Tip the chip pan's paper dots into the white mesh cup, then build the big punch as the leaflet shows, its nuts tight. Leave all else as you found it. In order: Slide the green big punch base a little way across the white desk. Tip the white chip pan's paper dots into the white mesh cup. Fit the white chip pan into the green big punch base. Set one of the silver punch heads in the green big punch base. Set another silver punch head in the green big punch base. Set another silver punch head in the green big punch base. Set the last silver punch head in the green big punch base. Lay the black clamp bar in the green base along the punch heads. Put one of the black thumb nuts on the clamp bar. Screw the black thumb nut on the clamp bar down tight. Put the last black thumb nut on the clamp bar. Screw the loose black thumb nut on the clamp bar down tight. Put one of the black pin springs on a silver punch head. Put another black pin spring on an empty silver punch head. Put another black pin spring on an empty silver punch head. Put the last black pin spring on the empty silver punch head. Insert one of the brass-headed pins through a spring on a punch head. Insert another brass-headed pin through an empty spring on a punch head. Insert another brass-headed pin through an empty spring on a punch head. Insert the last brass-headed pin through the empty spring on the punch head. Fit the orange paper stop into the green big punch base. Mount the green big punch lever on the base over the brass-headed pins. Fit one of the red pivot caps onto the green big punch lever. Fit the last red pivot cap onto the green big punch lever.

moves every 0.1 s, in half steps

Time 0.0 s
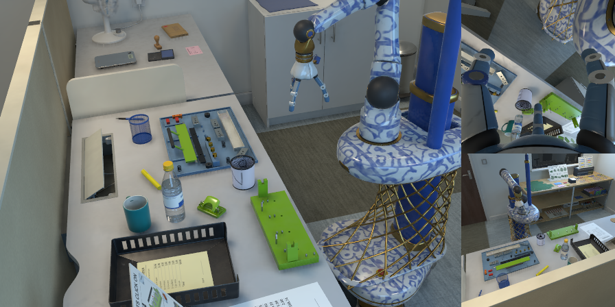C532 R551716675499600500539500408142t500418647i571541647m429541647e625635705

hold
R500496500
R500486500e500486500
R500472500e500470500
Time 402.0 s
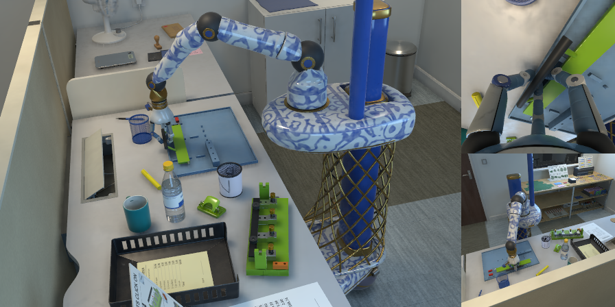C532 R418764696500600500598500521014t500487647i514508646m486508647e475646677

Rt500505500i496497500m504497500
Rt500503500i496497500m505497500
Rt500499500i496497500m505497500
Rt500499499i495497499m505497499
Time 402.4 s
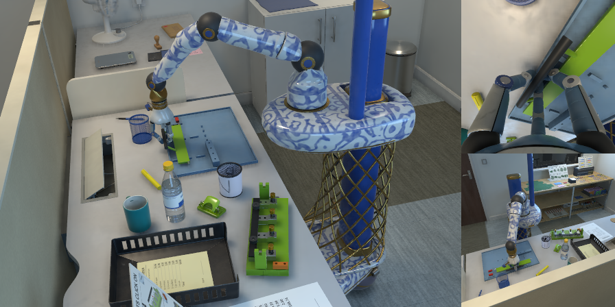C532 R418764696500600500598500521008t500487647i511507647m490506648e475646677

Ri495496499m506496499
Ri495497499m506496499
Ri495497500
Rt500506497i493495496m508495495
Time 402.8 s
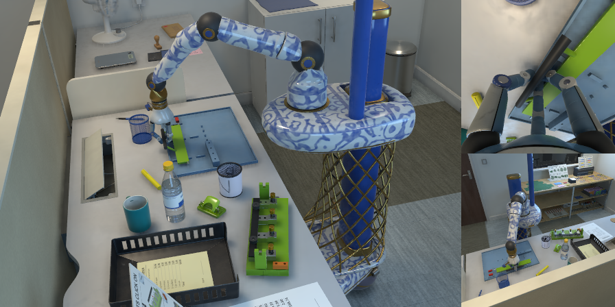C532 R418764696500600500598500521004t500486647i507505648m494504648e475646677

Rt500519490i478487483m522487482
Rt500529481i467481467m534480466
Rt500529479i465481463m535480462
Rm535481463
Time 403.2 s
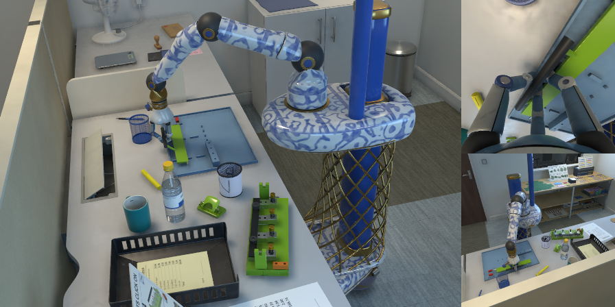C532 R418764696500600500598500521000t500492644i505501645m495501645e475646677

R504494502i466482465m535481464
R511488502
R521480505
R533472508
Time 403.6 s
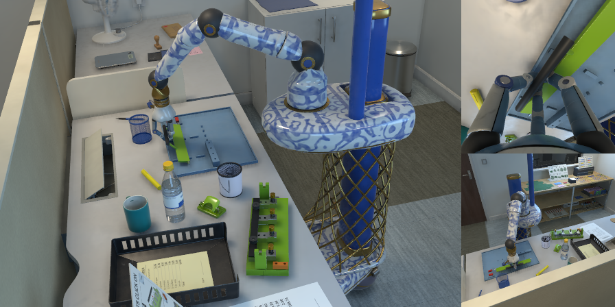C532 R420762697500600500598500521000t500492644i505501645m495501645e476643677

R541466509
R543468508
R541470509
R536470508
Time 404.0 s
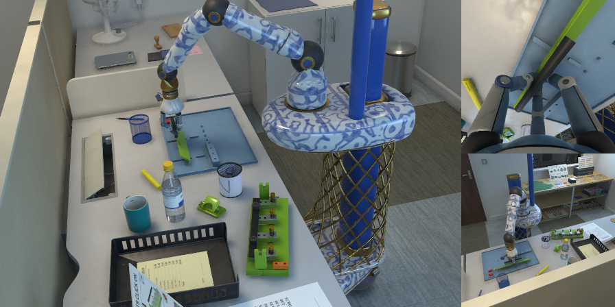C532 R430755699499600500598501521000t500492644i505501645m495501645e481633678

R526462506
R514450502
R504446499
R500454500
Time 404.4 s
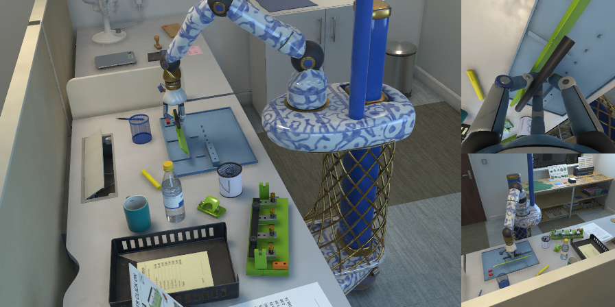C532 R433745699499600500598501521000t500492644i505501645m495501645e485625677

R498472501
R500488500
Re501498509
hold
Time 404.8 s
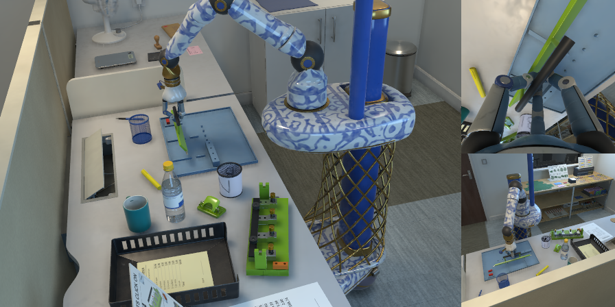C532 R432743699500600500598500521000t500492644i505501645m495501645e487624677

hold
hold
R502480499
R502456496500498500500
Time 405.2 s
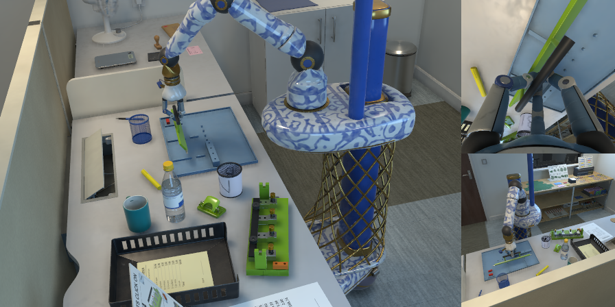C532 R432740699500600500598500521000t500492644i505501645m495501645e487623678

R506424491500494500500
R508400487500492500500
R509384486499492498500
R509380486499492498500
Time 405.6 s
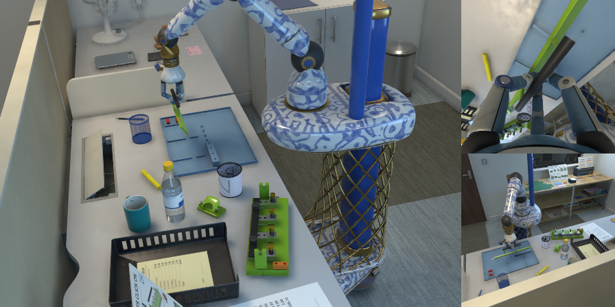C532 R434723697500600500597500526000t500492644i505501645m495501645e497612675

R507380485499492498500
R508380484500490497500
R514390475502484499500
R522410462500478500500
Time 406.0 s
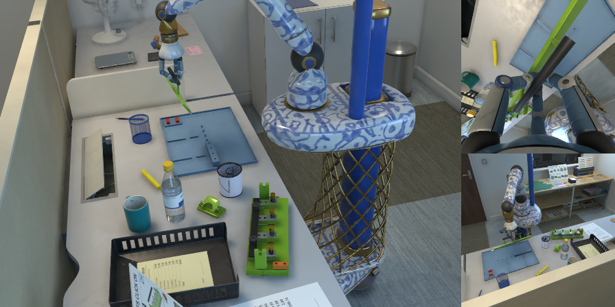C532 R437696692499600500593501536000t500492644i505501645m495501645e508603672

R536444437499464498500
R545470415499452498500
R553488402500444497500
R556496397499442498500
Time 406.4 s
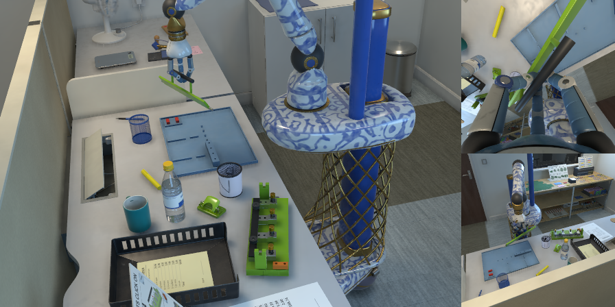C532 R446691674500600501575500567000t500492644i505501645m495501645e520597668

R552498395499442498500
R545498393500440500500
R535498388500440500500
R531498386499442498500
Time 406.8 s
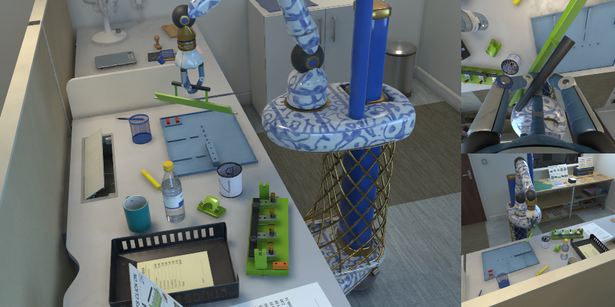C532 R455691650499600501539500592000t500492644i505501645m495501645e528594664

R531498386499442498500
R532498388499442498500
R536496390497442500500
R540498392497442500500
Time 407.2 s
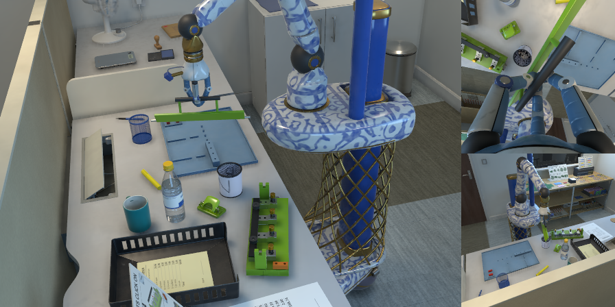C532 R463691626499600500497500600000t500492644i505501645m495501645e530594660

R546498390497440500500
R548498393499442498500
R551496396499442498500
R553496400498442501500
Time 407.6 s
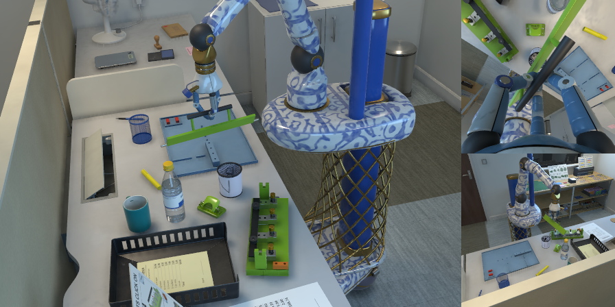C532 R473691603499600500455499589000t500492644i505501645m495501645e529595654

R557498399497442500500e491508477
R558498403497442500500
R564498408497442500500
R574496414497442500500
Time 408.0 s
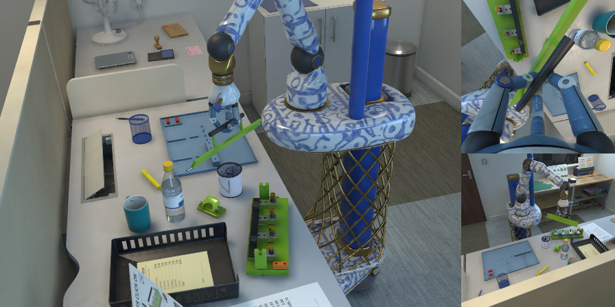C532 R485691585499600500425500566000t500492644i505501645m495501645e527597648

R581496421499444498500
R582500426500446500500
R573512434499452498500
R559526445497458500500
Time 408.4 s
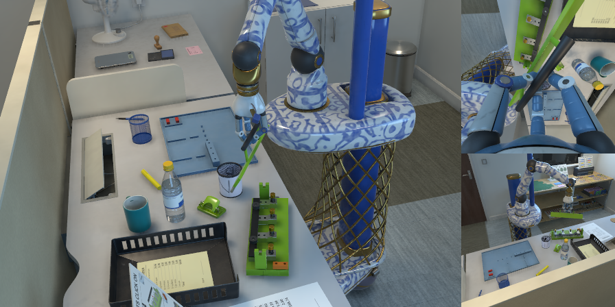C532 R503693568500600499404500528000t500492644i505501645m495501645e527599641

R537548463497472500500
R521566477499484498500
R511578485499490498500
R508580487498492501500
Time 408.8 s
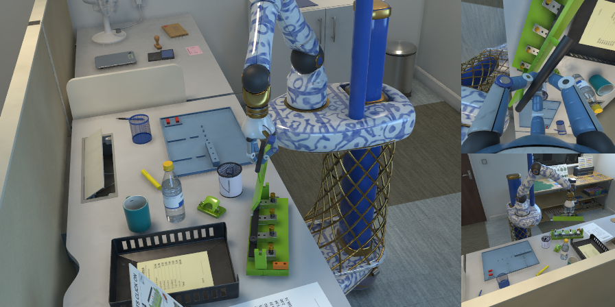C532 R508708562500600499401500516000t500492644i505501645m495501645e524604633

R507580490498494501500
R507580490500494500500
R505578489500492500500e474536464
R505572489498492501500
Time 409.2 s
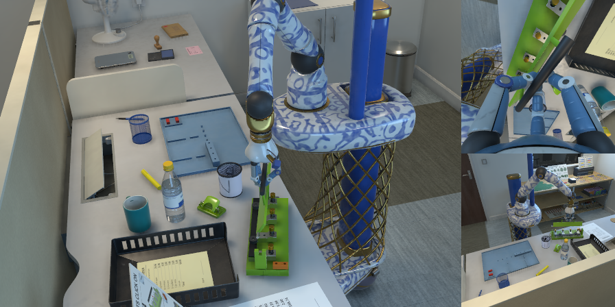C532 R509725560500600500401500510000t500492644i505501645m495501645e519611625

R504556492
R506536495497498500500
R502514499
hold
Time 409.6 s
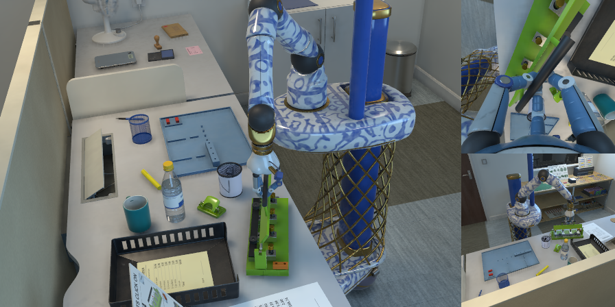C532 R510732559500600499400500508000t500492644i505501645m495501645e517616621

hold
hold
hold
R498502501
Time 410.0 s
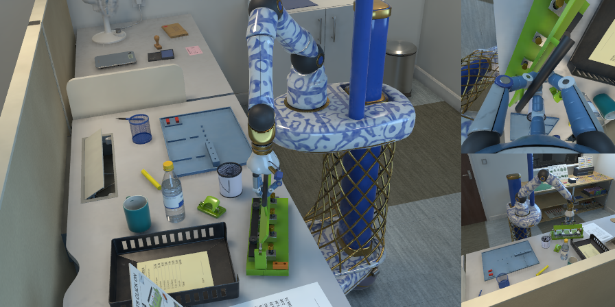C532 R510732559500600498400500508000t500492644i505501645m495501645e517616621

R498506501500498500500
R498510501
R498512501
R500512503
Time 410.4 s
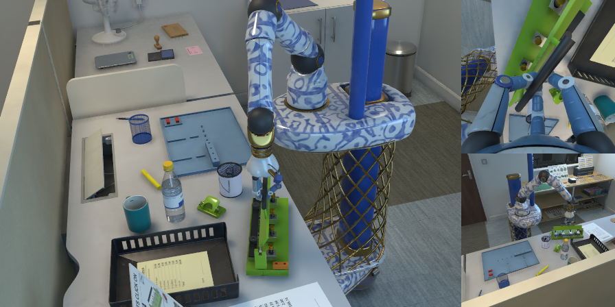C532 R509735559500600498400500508000t500492644i505501645m495501645e517617620

R501514502
R500514500
R500512500
R498506501
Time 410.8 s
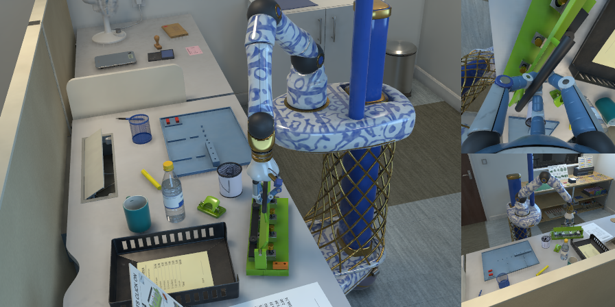C532 R509738559500600499400500508000t500492644i505501645m495501645e516619618

hold
hold
hold
R510500500
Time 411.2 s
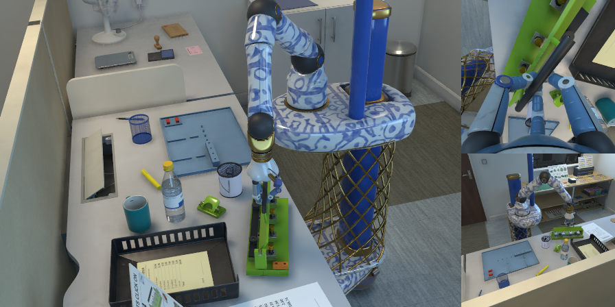C532 R509738559500600498400500508000t500492644i505501645m495501645e516619618

R520504497
R530508498
R535514497
R538520497
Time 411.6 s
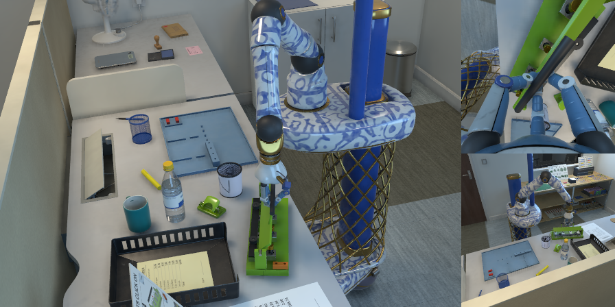C532 R516741558500600498400500508000t500492644i505501645m495501645e519619616

R538524497
R533526498
R527526500
R522524499
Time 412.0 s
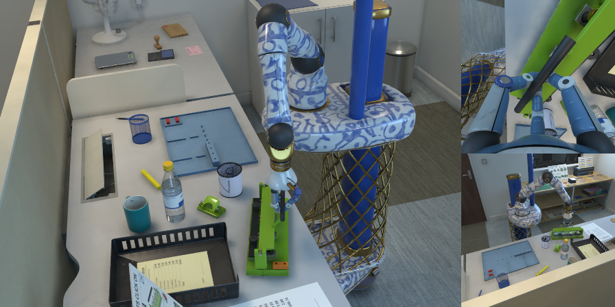C532 R523747558500600499400500508000t500492644i505501645m495501645e522621612

R514520499
R510516500t500495502i499501501m501501501
R507512500t500507496i485493490m516493490
R504506499t500519488i472486476m529485475
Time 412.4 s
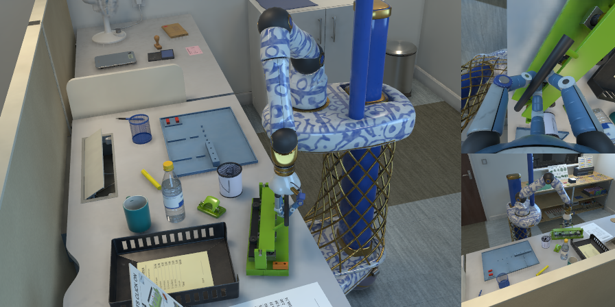C532 R525750557500600499400500508000t500490645i506501646m495501646e523624609

Rt500528480i464481463m536481462
Ri465482464
hold
R498500501i466482465m535482464
Rt500517488i475488477m525487476
Rt500499498i497500494m503500494
Rt500486502i513510501m486510500
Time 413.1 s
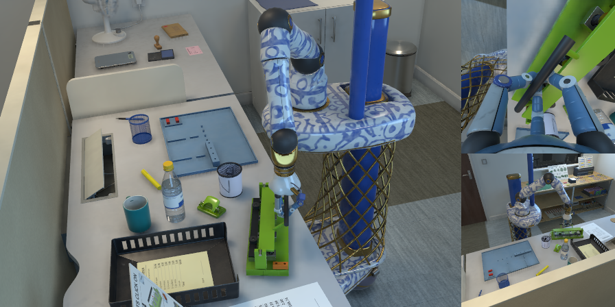C532 R525750557500600498400500508000t500490643i506502643m494502644e523624609

Rt500485503i515511502m484511502
hold
Ri507504502
hold
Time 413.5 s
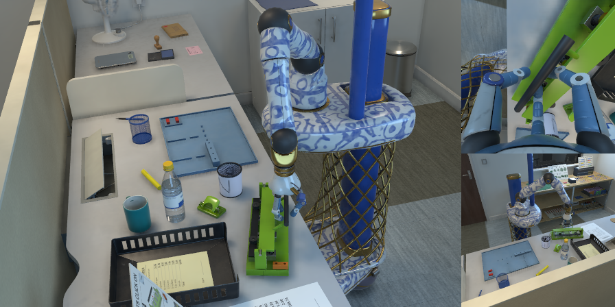C532 R525750557500600498400500508031t500476646i520512646m479512646e523624609

hold
R500496500
R500492500
R501478502
R501466502
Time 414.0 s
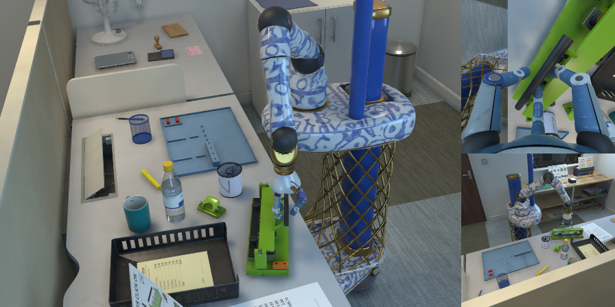C532 R525748557500600498400500508031t500476646i520512647m479512646e523622610

R500462500
R499466498
R500480500
hold
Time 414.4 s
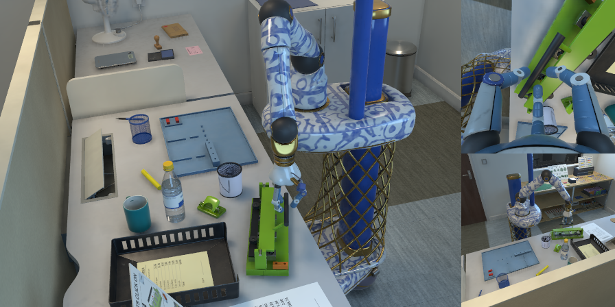C532 R525742557500600498400500508031t500476646i520512647m479512646e524619613

hold
hold
R492492513t500502499i497498499m502499499
R484486529t500508497i489494495m511494495
R470482557500502500500t500504500i497498500m504498500e483472542
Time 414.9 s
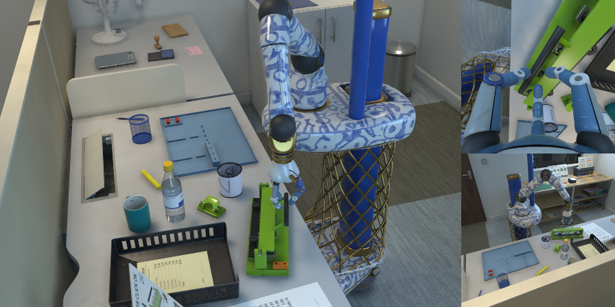C532 R523740560500600498400500507025t500479645i517510645m482510645e524617616

R457482581500504500500t500508497i489494495m511494495e478464555
R449488597502504499500t500497502i503502503m497502503e479464560
R447494603t500505498i493496497m506496497e480470561
R445498607503504500500t500513494i484491490m516491491e479474563
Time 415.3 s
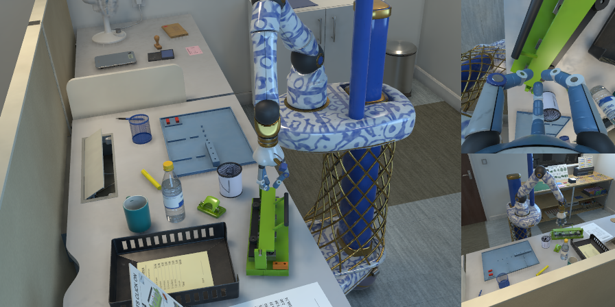C532 R515738577500600498400500510015t500482645i512507645m487508644e519609628

R443500608t500498502i505503502m496502502e479476563
R441500610502504499500i510506505e480480561
R443500608t500491504e480482561
R445500607502504499500e482486563
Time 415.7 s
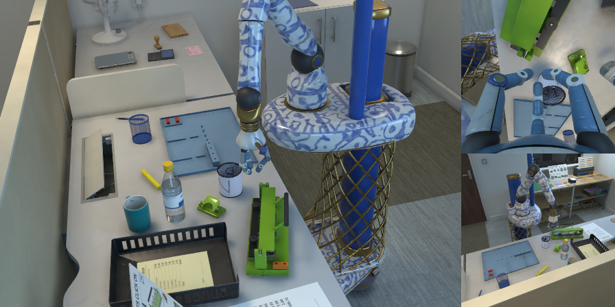C532 R501738603500600498401500512020t500481647i515509646m484509646e515605642

R443500606e482488563
R445500607501504502500e483492565
R443498608501504502500e484494566
R445498607
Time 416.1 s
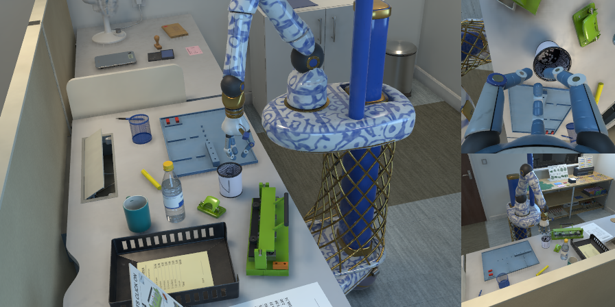C532 R489738626500600498401500515022t500481646i517510647m483510646e511603656

R443500606502504499500
R443500606
R443500606503504500500
R443500606
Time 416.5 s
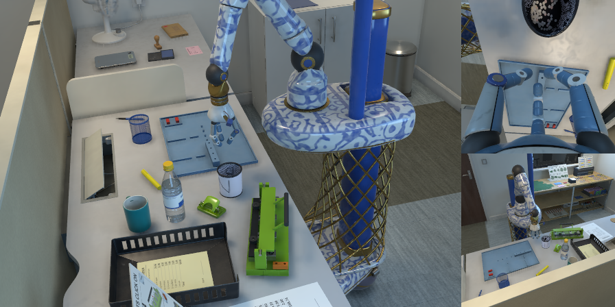C532 R476738649500600499401501517022t500481646i517510647m483510646e508603671

R442500607501504502500
R443498608
R443498608500504500500
R443500606e491524566
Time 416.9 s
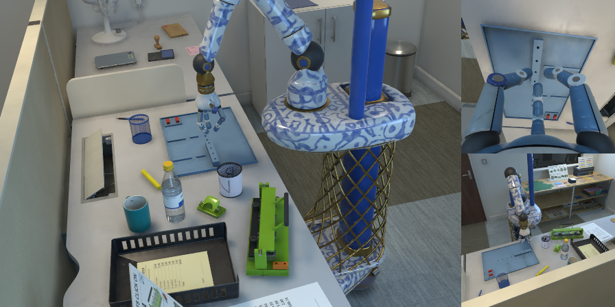C532 R464738672500600499402500520023t500481646i517510647m483510646e506606685

R442500607503504500500e490526564
R442500607
R443500606501504502500
R443500606
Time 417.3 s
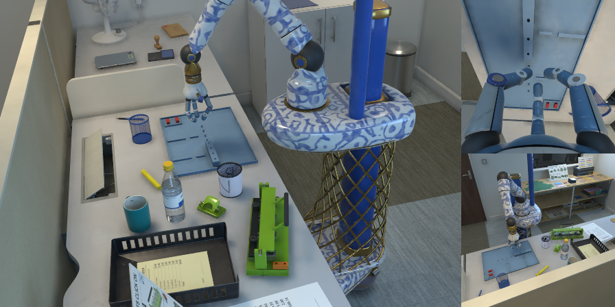C532 R452738695500600499402501522023t500481646i517510647m483510646e504613699

R443500606501502502500
R443500606501504502500
R442500607
R442500607503504500500
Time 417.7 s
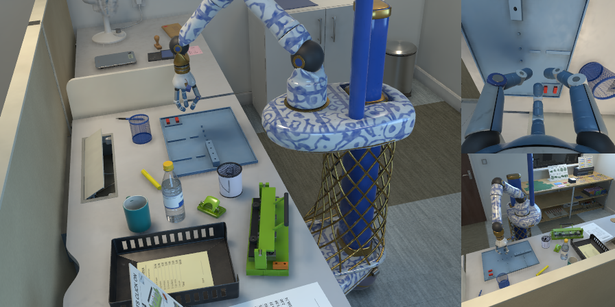C532 R440738718500600499403501524023t500481646i517510647m483510646e501622710

R441502605e480562544
R446508596501502502500
R452518587501502502500
R463540564
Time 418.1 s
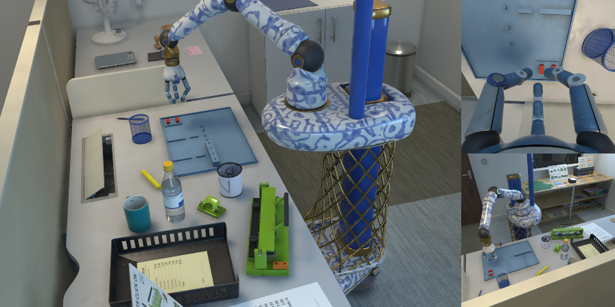C532 R429739739501600499403501526023t500481646i517510647m483510646e496637719

R473560544504502502500
R481570531
R485570523501502502500
R488554514
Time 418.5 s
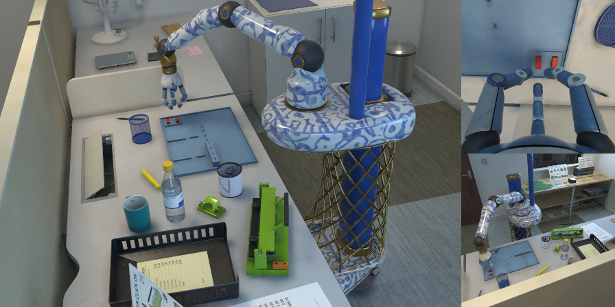C532 R424753748501600499404501527023t500481646i517510647m483510646e491652721

R491536509
R495516504
hold
hold
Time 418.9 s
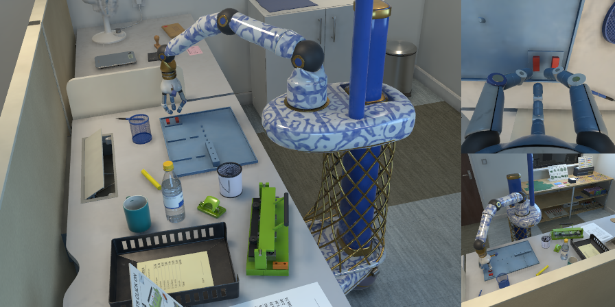C532 R423758749500600500404500527023t500481646i517510647m483510646e489657722

hold
R500500500
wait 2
R503512498
R506526498500498500500
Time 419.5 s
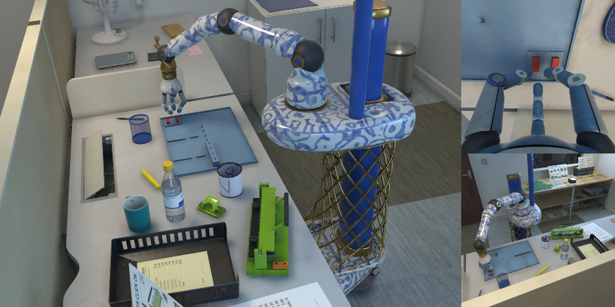C532 R423759749500600500404500527023t500481646i517510647m483510646e489657722

R504538499
R504542499
R503534500
R501522502
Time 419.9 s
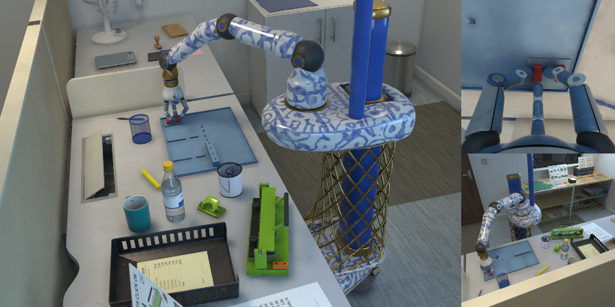C532 R424767749500600500404500527023t500481646i517510647m483510646e489662722

R500510500
hold
hold
Rt500502500i498499500m502499500
Rt500505500i496497500m504498500
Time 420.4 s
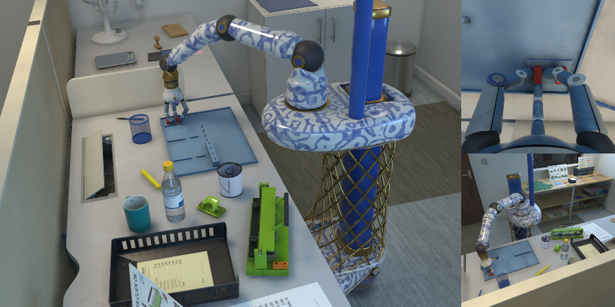C532 R424768749500600500404500527022t500481646i516510646m483509646e488663722

hold
Rt500505500i496497500m504498500
Rt500501499i498499499m502499499
Rt500505497i493496496m507496496
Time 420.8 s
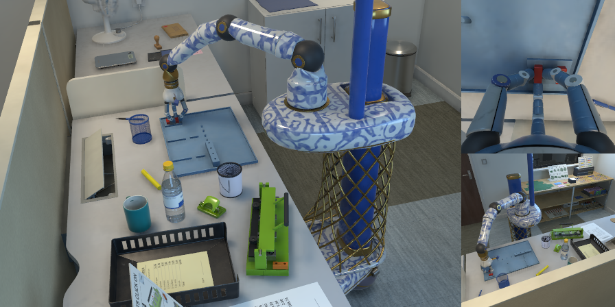C532 R424768749500600500404500527016t500484647i514508647m486508647e488663722

Rt500509495i488493493m512493493
Rt500511495i487492493m513493493
Rt500507497i492495496m508496496
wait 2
R500490500
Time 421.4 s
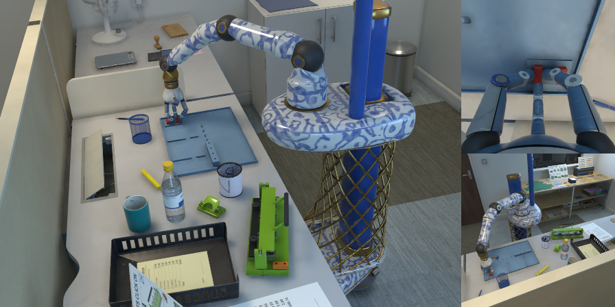C532 R424768749500600500404500527013t500485646i512507646m487507646e488663722

R500478500
R500464500
R500460500
R500474500
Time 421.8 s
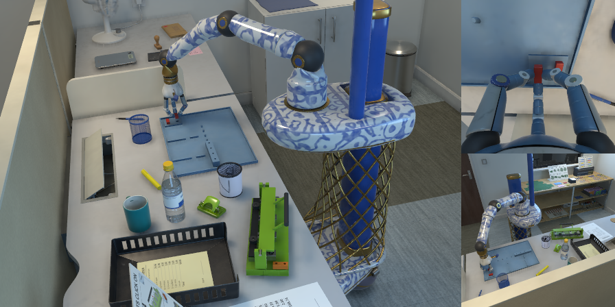C532 R424762749500600500404500527013t500485646i512508646m487508646e489658722

hold
hold
Rm507495496
hold
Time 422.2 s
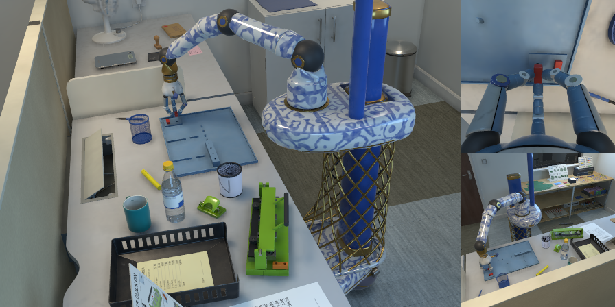C532 R424761749500600500404500527013t500485646i512508646m487508646e489658722

hold
R500492500
R500486500
R500482500
